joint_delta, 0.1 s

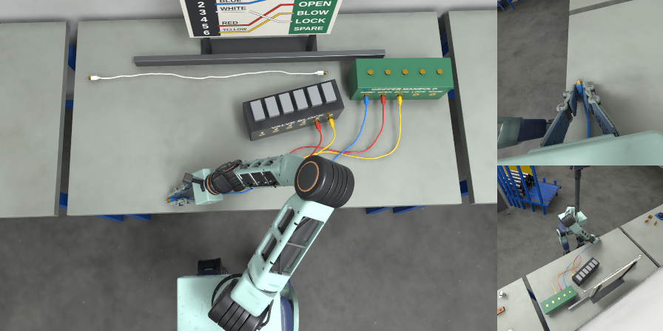R joints 39 57 41 132 -145 -18 -143, 334 196 27, -10 71 -69, 99 15 0, 14. Torso joints 425. Base. Camera 153 -28 1352, 20 -1 -98, -3 -100 0

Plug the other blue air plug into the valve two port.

R538454523523523486515486 B500500500
